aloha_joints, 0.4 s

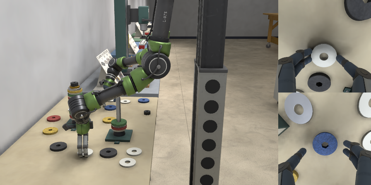R joints 32 1 72 41 -78 78, 422 -349 42, -1 0 -100, -50 -87 0, 95, tips 0 -57 146, 12 55 147, -12 55 147. L joints 13 0 68 41 -77 72, 428 229 20, 0 0 -100, 13 -99 0, 61, tips 0 38 145, 12 -40 147, -12 -40 147. Torso joints 836. Base. Camera 82 1358 631, 9 -95 -29, -100 -9 -1
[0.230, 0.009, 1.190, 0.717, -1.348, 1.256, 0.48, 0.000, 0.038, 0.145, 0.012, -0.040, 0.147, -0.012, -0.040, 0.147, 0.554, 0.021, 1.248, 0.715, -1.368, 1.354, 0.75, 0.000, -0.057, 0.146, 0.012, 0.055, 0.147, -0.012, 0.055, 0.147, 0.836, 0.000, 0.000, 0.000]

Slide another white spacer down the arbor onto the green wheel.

[0.230, -0.013, 1.265, 0.710, -1.390, 1.293, 0.36, 0.000, 0.035, 0.145, 0.012, -0.036, 0.147, -0.012, -0.037, 0.147, 0.559, 0.057, 1.117, 0.737, -1.290, 1.285, 0.75, 0.000, -0.056, 0.146, 0.012, 0.056, 0.147, -0.012, 0.055, 0.147, 0.836, 0.000, 0.000, 0.000]
